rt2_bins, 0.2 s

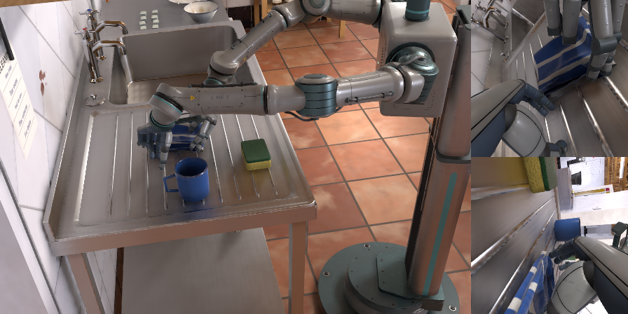R 640 253 917, 60 31 -74, -35 93 11, 92, tips 18 -6 121, 24 101 120, 7 102 123, -8 31 78, -18 32 71. L 711 360 916, 13 25 -96, -54 83 14, 50, tips 15 -15 122, 24 -80 123, 6 -80 123, -9 -32 78, -18 -32 70. Camera 295 1423 1720, 16 -79 -59, -99 -15 -5

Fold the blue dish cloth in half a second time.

0 128 131 128 125 127 125 7 127 129 128 128 128 128 128 128 128 128 128 128 128 128 128 128 128 128 128 128 128 119 128 128 128 128 128 128 128 128 128 128 128 128 128 128 128
